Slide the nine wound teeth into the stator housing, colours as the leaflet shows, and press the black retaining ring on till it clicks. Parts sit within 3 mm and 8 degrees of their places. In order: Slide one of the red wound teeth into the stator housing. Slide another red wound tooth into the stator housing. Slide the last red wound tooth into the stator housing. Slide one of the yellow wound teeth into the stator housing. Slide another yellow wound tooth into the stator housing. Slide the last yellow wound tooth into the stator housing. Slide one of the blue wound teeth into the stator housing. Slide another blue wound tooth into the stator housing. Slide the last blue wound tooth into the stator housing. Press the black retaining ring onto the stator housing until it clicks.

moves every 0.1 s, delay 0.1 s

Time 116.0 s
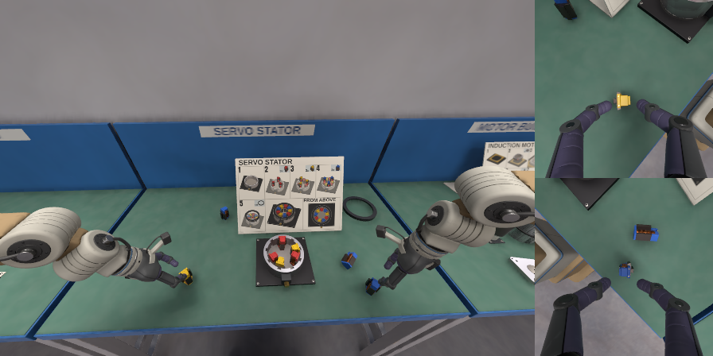C536 R579622305490599508566501575038t500473646i500527646e626529272 L435630312531590531571500430036t500527646i500475647e369540269 E499537

hold
hold
hold
R500499498
R499499498 L499499499
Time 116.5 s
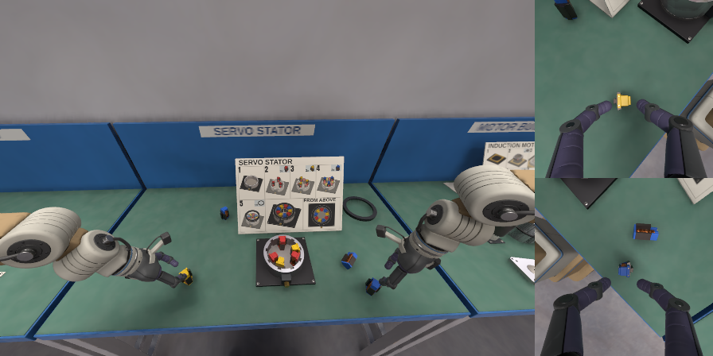C536 R579622305490599508566501575038t500473646i500527646e626529272 L435630312531590531571500430036t500527646i500475647e370540268 E499537

hold
hold
hold
L502509500
L503519502500499500500
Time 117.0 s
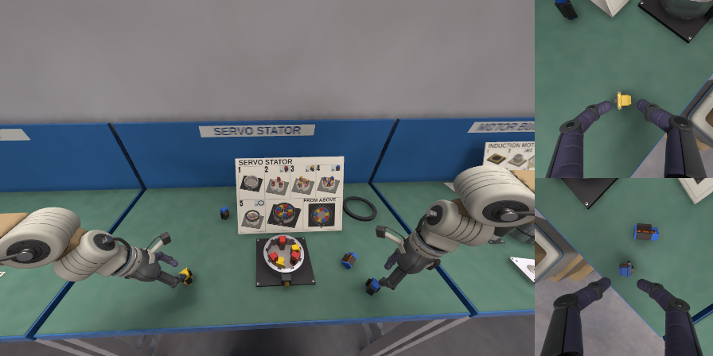C536 R579623305490599508566501575038t500473646i500527646e626529273 L435630312531590531571500430036t500527646i500475647e369540268 E499537

L504520502
L503514501
L502508500
L500502499
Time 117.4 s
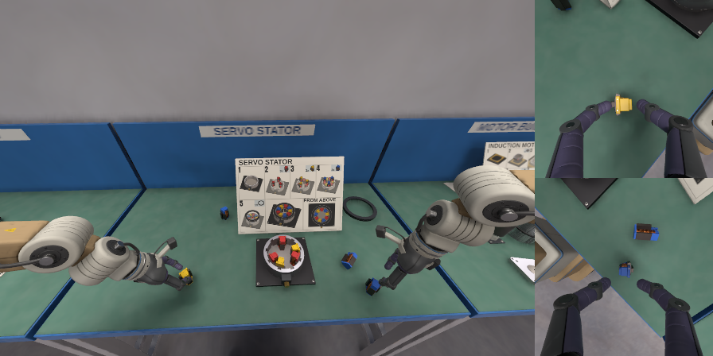C536 R579623305490599508566501575038t500473646i500527646e626529272 L436638313530590531572500431036t500527646i500475647e372545271 E499537

hold
hold
Lt500494500i500506500
Lt500488500i500512500
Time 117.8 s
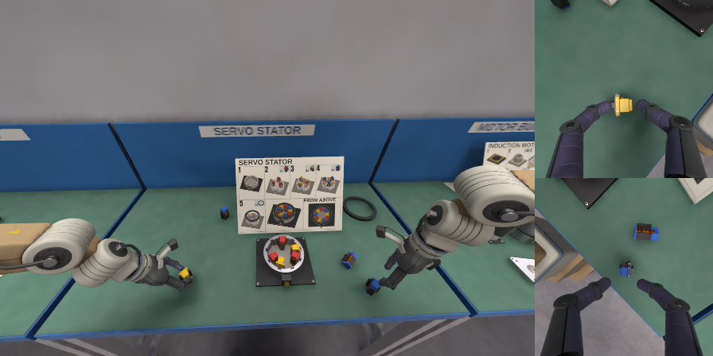C536 R579623305490599508566501575038t500473646i500527646e626529273 L436639313530590532572500431036t500527646i500475647e372545271 E499537

Lt500497499i500505499
Lt500486495i500521492
Lt500475488i500536480
Lt500468482i500544471
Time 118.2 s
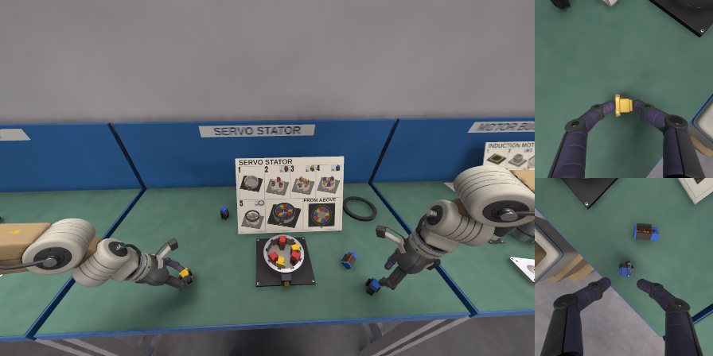C536 R579623305490599508566501575038t500473646i500527646e626529273 L436639313530590532572500431020t500519645i500483646e372545271 E499537

hold
Lt500469483
hold
hold
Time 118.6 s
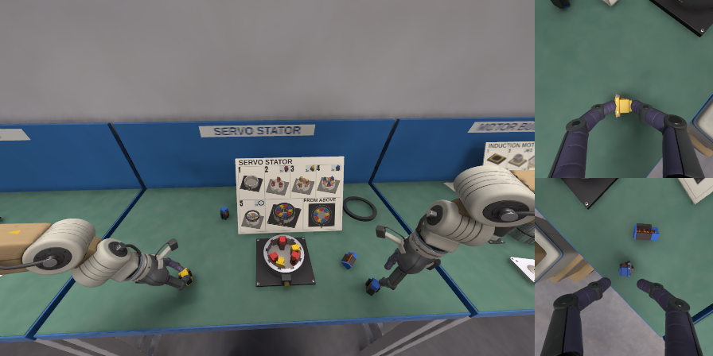C536 R579623305490599508566501575038t500473646i500527646e626529273 L436639313530590532572500431017t500517645i500483646e372545271 E499537

L500488499
L503476500
L513464504e508477510
L525458508500501501500
L540462514
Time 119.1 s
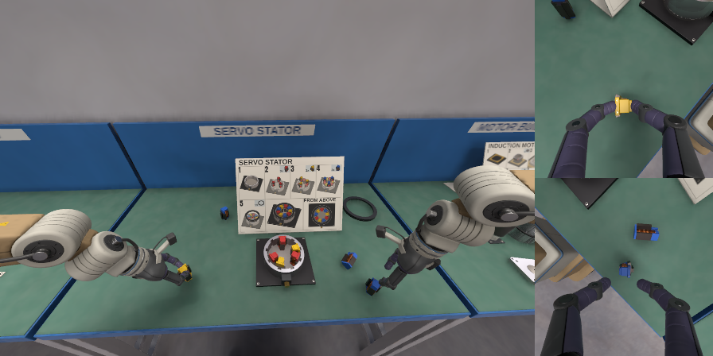C536 R579622305490599508566501575038t500473646i500527646e626529272 L437633313530590532572500431017t500517645i500483646e372541272 E499537

L552471518500502501500
L560481520
L562489520500502500500
L562493520e562495531
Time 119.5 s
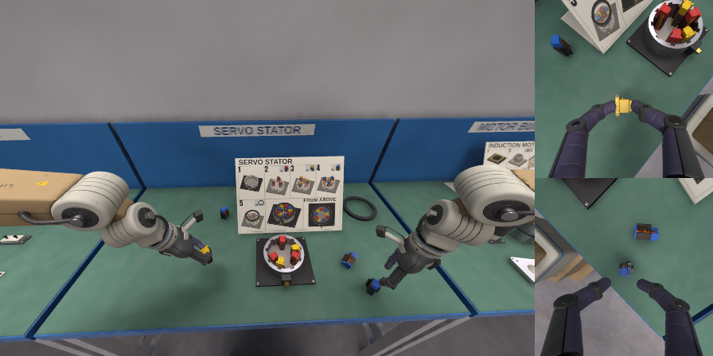C536 R579622305491599508566501575038t500473646i500527646e626529272 L457619321530590531570501429017t500517645i500483646e389532286 E499537

L563495521501502500500
L562496521501502501500
L560498520
L558498519501501500500
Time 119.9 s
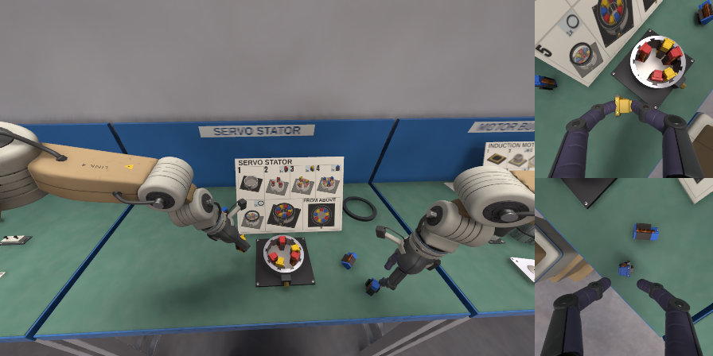C536 R579623304491599508566501575038t500473646i500527646e626529272 L483618329530591530569501427017t500517645i500483646e414531296 E499537

L552501517
L536506513501501499500
L519510507
L506514503
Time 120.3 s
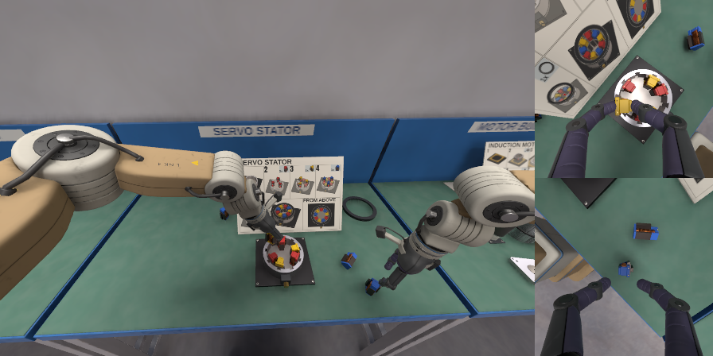C536 R579623304490599508566501575038t500473646i500527646e625529272 L504619336530591529568501427017t500517645i500483646e435534298 E499537

L500514501
L498510499501500500500
hold
hold
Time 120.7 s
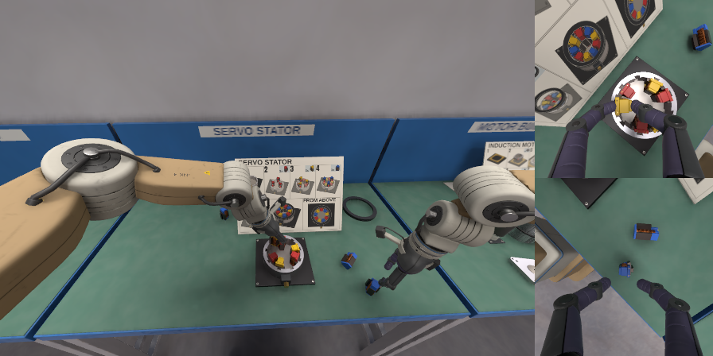C536 R579623304490599508566501575038t500473646i500527646e626529272 L506625338530591530568502426017t500517645i500483646e439538298 E499537

hold
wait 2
L498498499
L497498499
hold
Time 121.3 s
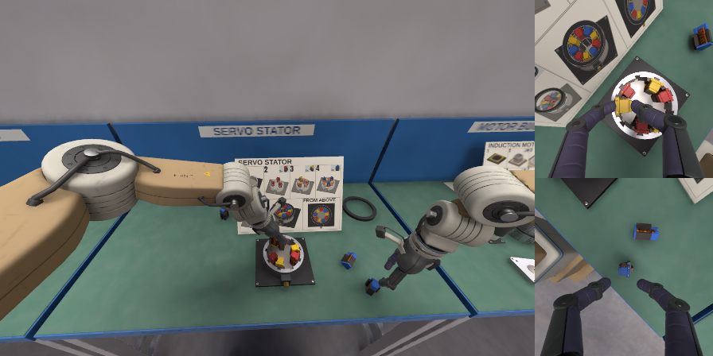C536 R579623304490599508566501575038t500473646i500527646e626529272 L506625338530590530568502426017t500517645i500483646e438538298 E499537

hold
hold
hold
L499498498501500500500
L498500498
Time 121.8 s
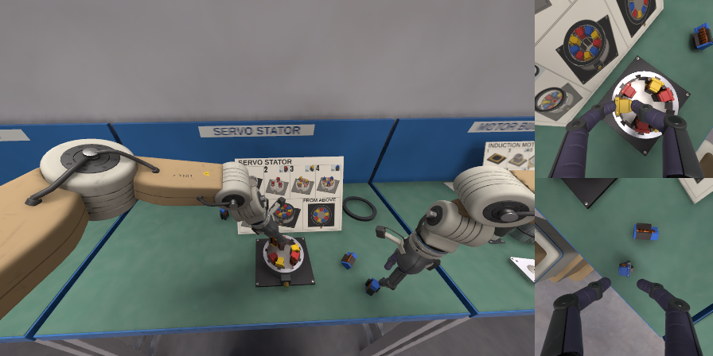C536 R579623304490599508566501575038t500473646i500527646e626529272 L506625338530590530568502426017t500517645i500483646e438538298 E499537

L498502499
L499503499
L499503499
L499504498
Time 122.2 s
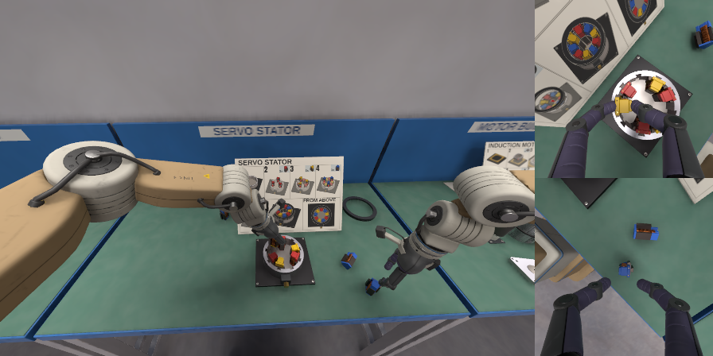C536 R579623304490599508566501575038t500473646i500527646e626529272 L506627338530590531568502426017t500517645i500483646e438539298 E499537

L499504499
L499504499
L499503499
L498503499
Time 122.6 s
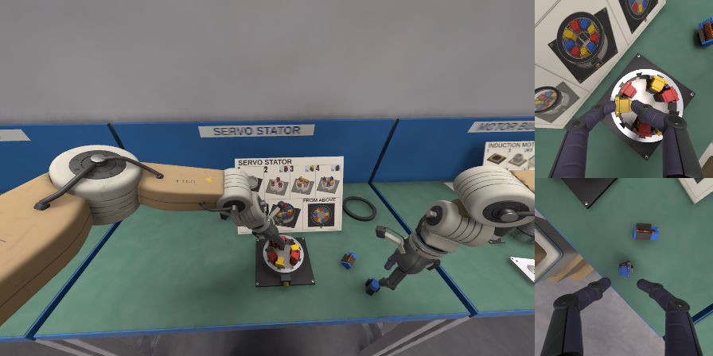C536 R579623304490599508566501575038t500473646i500527646e626529272 L506629338530590531568502426017t500517645i500483646e438541298 E499537

L498503499
L498504499
L499504499
L499504499
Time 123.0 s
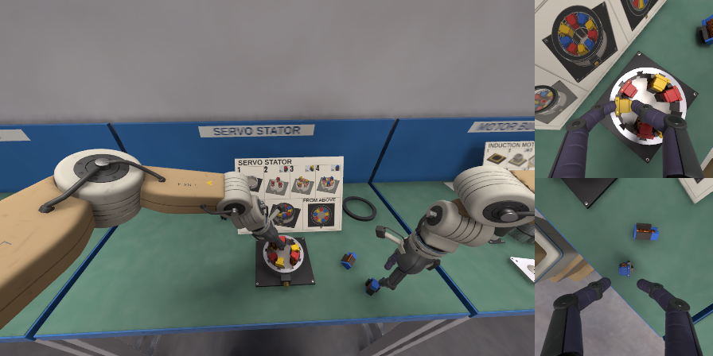C536 R579623304490599508566501575038t500473646i500527646e625529272 L506631338530590531568502426017t500517645i500483646e439542298 E499537

L498504498
L498504498
L499504499
L499503499
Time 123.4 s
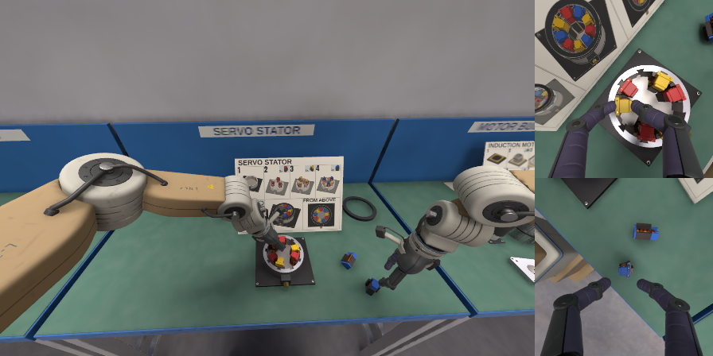C536 R579623304490599508566501575038t500473646i500527646e625529272 L506634338530590531568502426017t500517645i500483646e439544298 E499537

L499503499
L499502499
hold
hold
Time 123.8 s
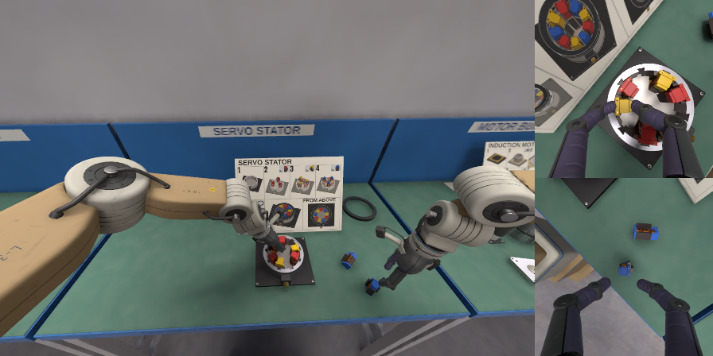C536 R579623304490599508566501575038t500473646i500527646e625529272 L506636338530590531568502426017t500517645i500483646e439545298 E499537

L498499499t500477489i500535480
Lt500492497i500513495
Lt500501500i500499500
Lt500503500i500497500
Lt500504500i500495500
Lt500508500i500491500
Lt500509501
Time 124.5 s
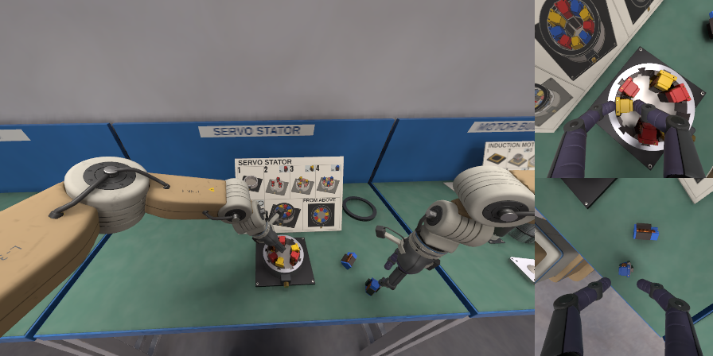C536 R579623305490599508566501575038t500473646i500527646e625529273 L506636338530590531568502426023t500520645i500481646e439546298 E499537

Lt500504501i500495501
hold
hold
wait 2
R501506498t500502500i500497500 L499488498
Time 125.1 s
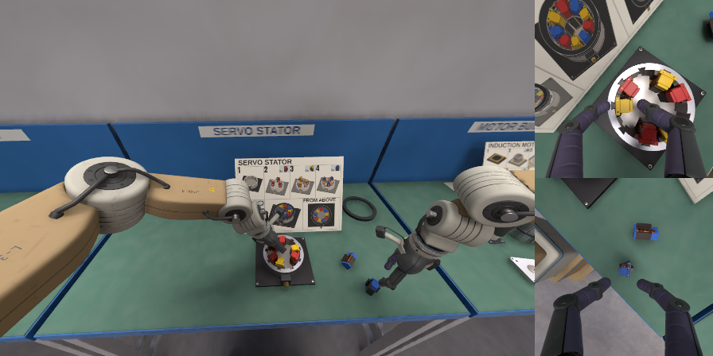C536 R579623304490599508566501575038t500473646i500527646e626529272 L506636338530590531568502426038t500527646i500472647e439546298 E499537

R502514497t500507498i500489497 L498478499
R500517498t500503499i500496499 L488473502501498498500
R496513501t500498501i500503501 L476474504503495497500
R495506501501500499500 L458475508506490494500
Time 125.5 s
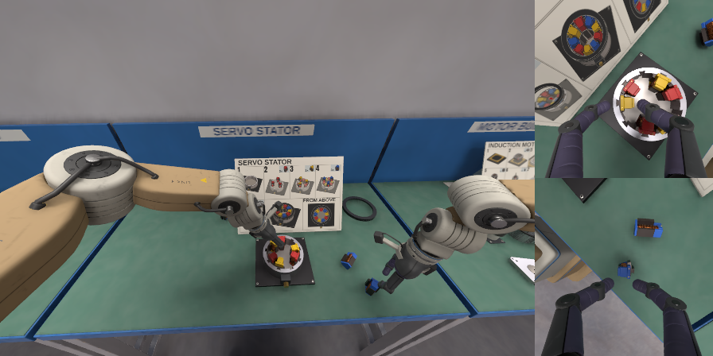C536 R579629304490599507566501575027t500477645i500521645e625532273 L503628339531589533569502428038t500527646i500473647e436541299 E499537

R497501500 L444476511508486492500
L436479513509484490500
L438481513510485491500
L448485510508488494500
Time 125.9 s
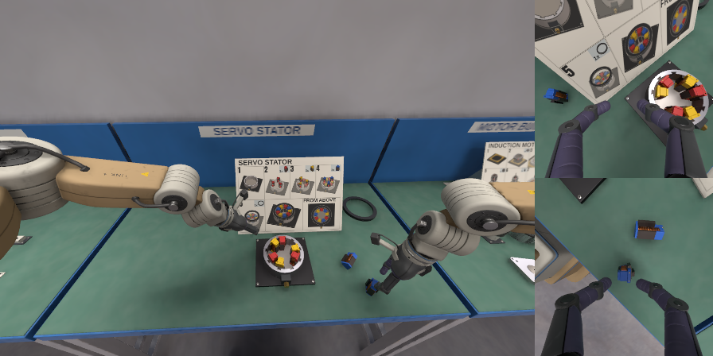C536 R579630305491599508566500575036t500474646i500526646e625533275 L481619344533581549582501443038t500527646i500473647e413537297 E499537

L459488508506492496500
L478494505503496498500
L491497502
hold
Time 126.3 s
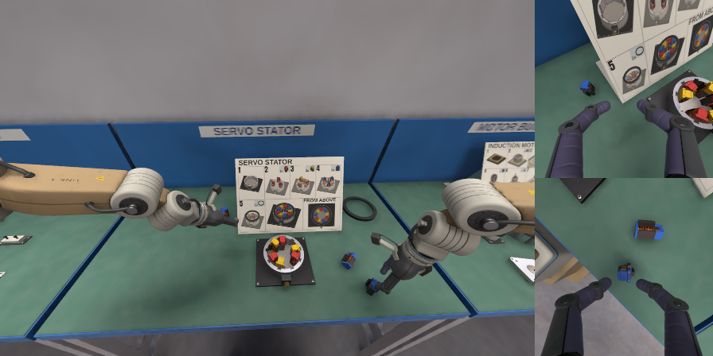C536 R579630305491599508566500575036t500474646i500526646e625533275 L467615348532575558587500451038t500527646i500473647e397537291 E499537

hold
hold
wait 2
R498498499
hold
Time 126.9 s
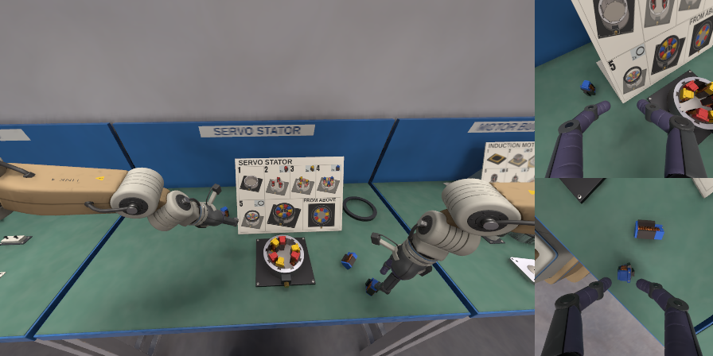C536 R579630305491599508566500575036t500474646i500526646e625533275 L467615348532575558587500451038t500527646i500473647e397537291 E499537

hold
hold
R500510499 L500499498
R499521500
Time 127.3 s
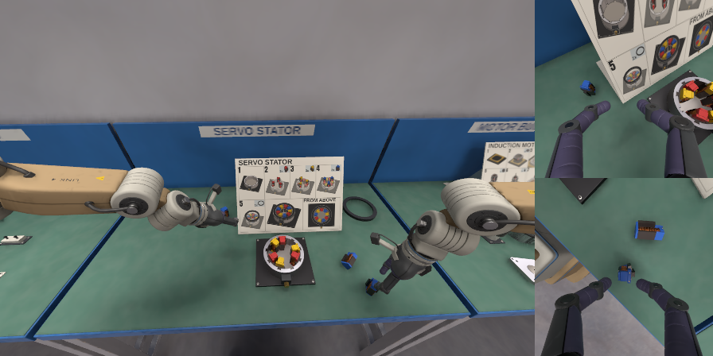C536 R579630305491599508566500575036t500474646i500526646e625533275 L467615348532575558587500451038t500527646i500473647e397537291 E499537

R499522500500501500500
R499515500
R499508499
hold
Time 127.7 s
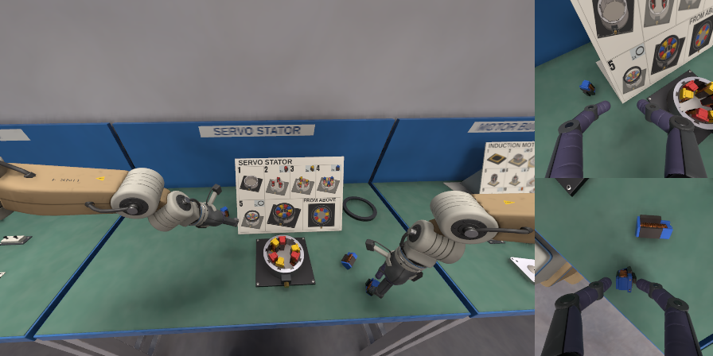C536 R579638305491599508567500574036t500474646i500526646e623538277 L467615347532575558587500451038t500527646i500473647e397537291 E499537

hold
hold
Rt500506500i500494500
Rt500512500i500488500
Rt500504500i500497500
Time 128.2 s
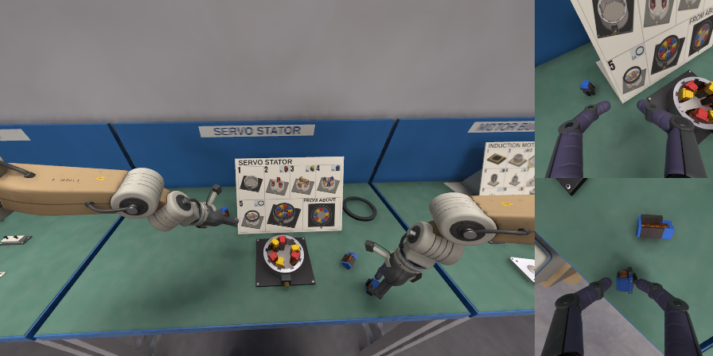C536 R578639305491599508567500574033t500475646i500525647e623538277 L467615347532575558587500451038t500527646i500473647e397537291 E499537

Rt500510496i500486495
Rt500521490i500470485
Rt500531483i500457473
Rt500531483i500456472
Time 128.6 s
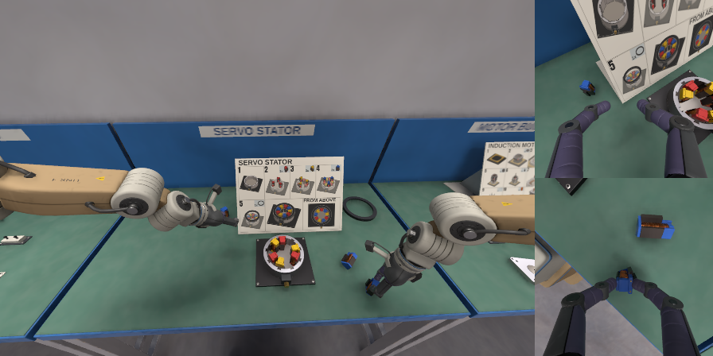C536 R578639305491599508567500574019t500483645i500518646e623538277 L467615347532575558587500451038t500527646i500473647e397537291 E499537

hold
hold
R499488499
R498477500500503500500
R492467501500512500500
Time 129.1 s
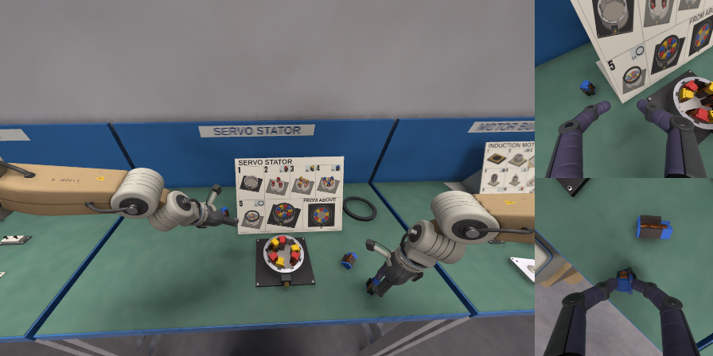C536 R578636305491599508567500574017t500484645i500517646e623538277 L467615347532575558587500451038t500527646i500473647e397537291 E499537

R485465502500521500500e489479508
R477469504500527500500e482479515
R472475506500531500500e474483521
R469481507500532499500e468486525
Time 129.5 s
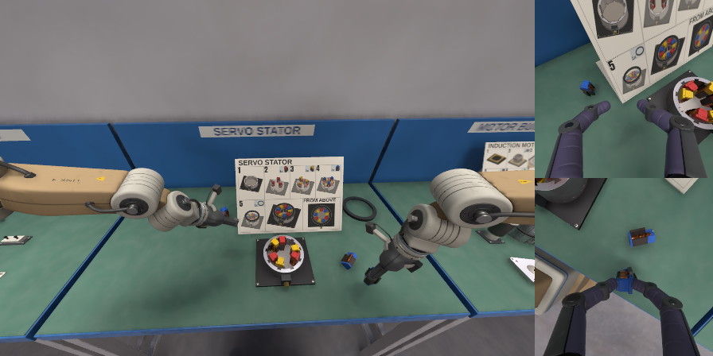C536 R572624307494599511586500550017t500484645i500517646e620530279 L467615347532575558587500451038t500527646i500473647e397537291 E499537

R468484507500532499500e462489526
R466488507500532500500e461491524
R466491507500532500500e460492522
R466493507500532500500
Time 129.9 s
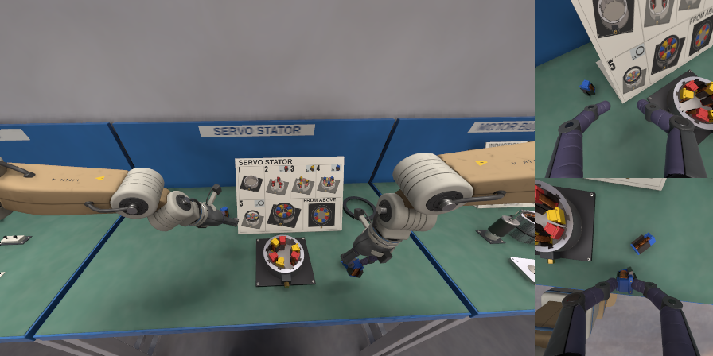C536 R559618310500599512600499507017t500484645i500517646e607525288 L467615347532575558587500451038t500527646i500473647e397536291 E499537

R465495507500532500500
R466496507500532500500e456496514
R466496508500532501500e456493510
R466496508500531501500e458498508 L500498499
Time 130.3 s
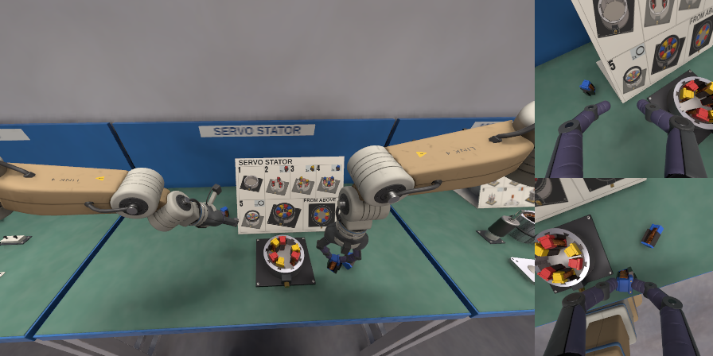C536 R545617314506599510592499462017t500484645i500517646e589523296 L467615347532575558587500451038t500527646i500473647e397537291 E499537

R465497508500532500500e456499506
R466498507500532500500e456499503
R467498508501531500500e459503501
R465499509500530501500e459508500
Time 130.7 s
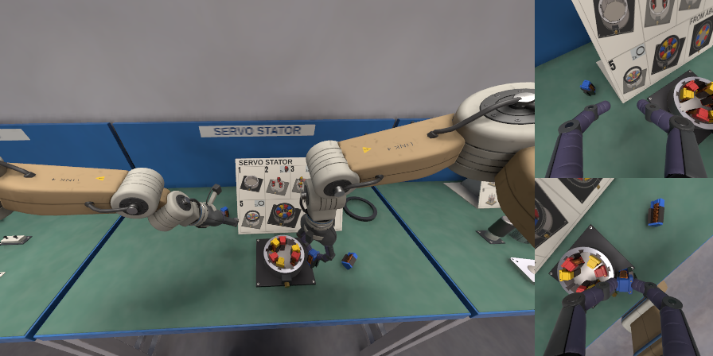C536 R531617318510599506566499425017t500484645i500517646e571522298 L468615347532575558587500451038t500527646i500473647e398537291 E499537

R465501508500527501500e457506497
R473505506501517500500e465506496
R483510504501508500500
R493514501
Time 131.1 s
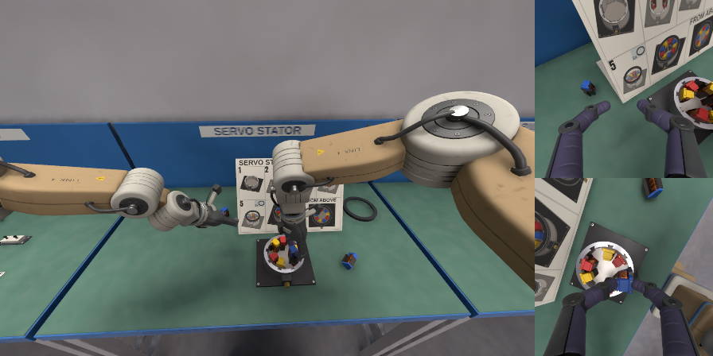C536 R518619321511599503539498408017t500484645i500517646e555524297 L468615347532575558587500451038t500527646i500473647e398536291 E499537

R499514500
R501509499
hold
R501499498
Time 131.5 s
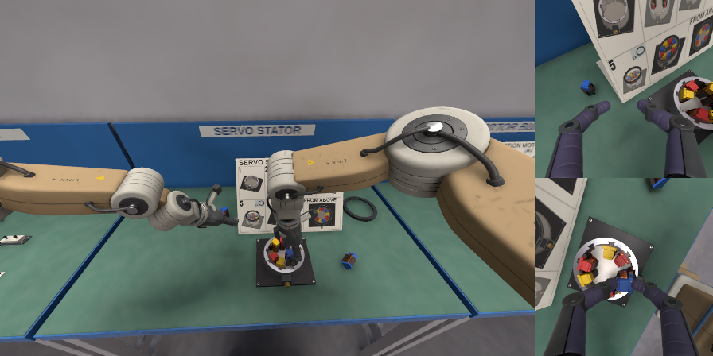C536 R517624322511599503538499408017t500484645i500517646e552528298 L468615347532575558587500451038t500527646i500473647e398536291 E499537

hold
R502498498500501500500
R503499499
R504500499500501501500
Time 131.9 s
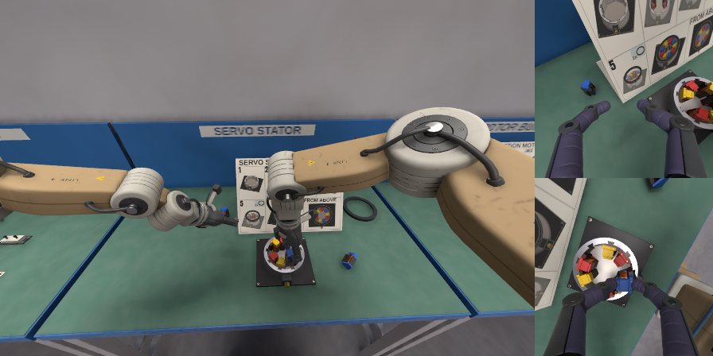C536 R517624322511599503538499407017t500484645i500517646e552528298 L468615347532575558587500451038t500527646i500473647e398537291 E499537

R504502498
R502503498
R501504498
R501504499
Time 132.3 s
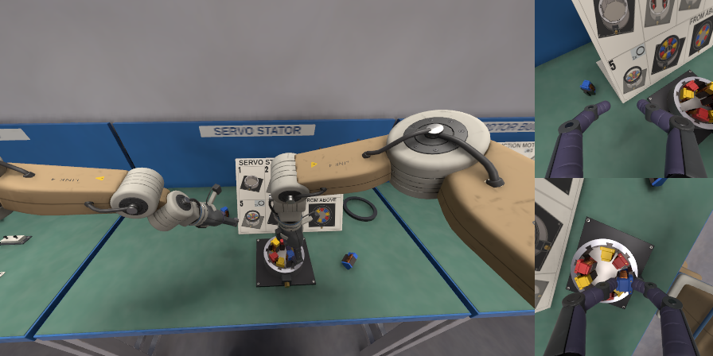C536 R518626322510599503537499407017t500484645i500517646e553529298 L468615347532575558587500451038t500527646i500473647e398537291 E499537

R501504499
R501504499
R501504498
R501504498
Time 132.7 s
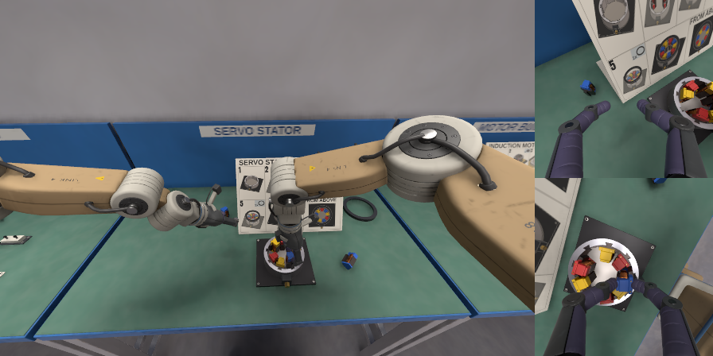C536 R518628322510599503537499407017t500484645i500517646e553531298 L468615347532575558587500451038t500527646i500473647e398537291 E499537

R501504499
R501504499
R501504499
R501504499
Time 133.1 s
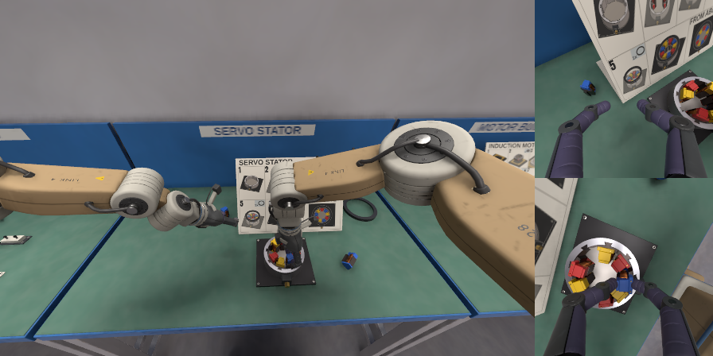C536 R518631322510599503537499407017t500484645i500517646e552533299 L468615347532575558587500451038t500527646i500473647e398537291 E499537

R501505499
R501505498
R501504498
R501504499
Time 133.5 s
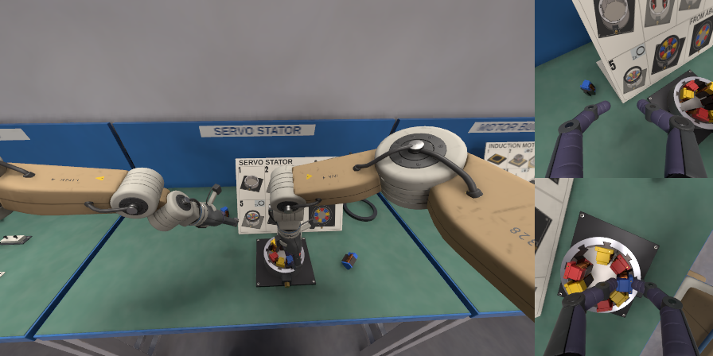C536 R518633321510599503537499407017t500484645i500517646e552535299 L468615347532575558587500451038t500527646i500473647e398536291 E499537

R501504499
R501504499
hold
hold
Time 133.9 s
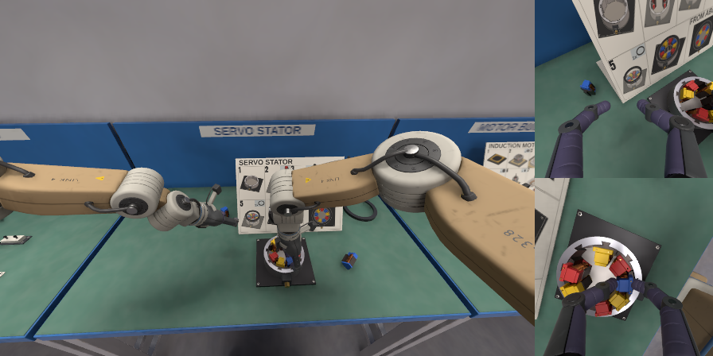C536 R518635322510599503537499407017t500484645i500517645e552536299 L468615347532575558587500451038t500527646i500473647e398537291 E499537

hold
Rt500523488i500465481
Rt500508497i500487496
Rt500499500i500501500
R501500499t500497500i500503500
Rt500496500i500504500
Rt500491500i500508500
hold
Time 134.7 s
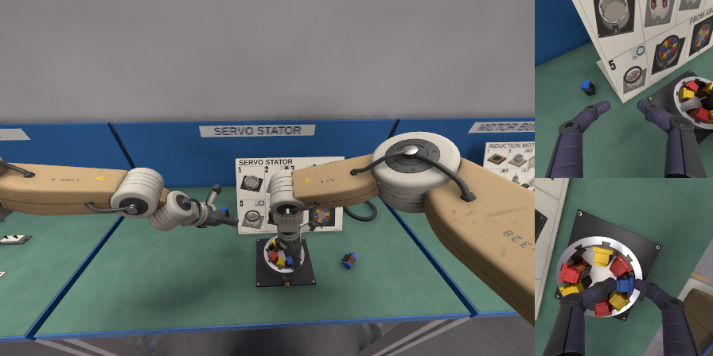C536 R518636322510599503537499407024t500480645i500521646e552537299 L468615347532575558587500451038t500527646i500473647e398537291 E499537

Ri500504500
Rt500499501
Rt500500501
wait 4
R502498498
R503499498
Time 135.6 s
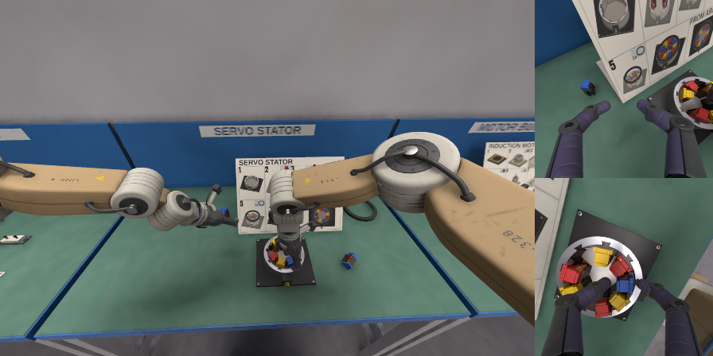C536 R518636322510599503537499407038t500473646i500527646e552537299 L468615347532575558587500451038t500527646i500473647e398537291 E499537

hold
R502499499
hold
hold
R501489498t500503499i500497500
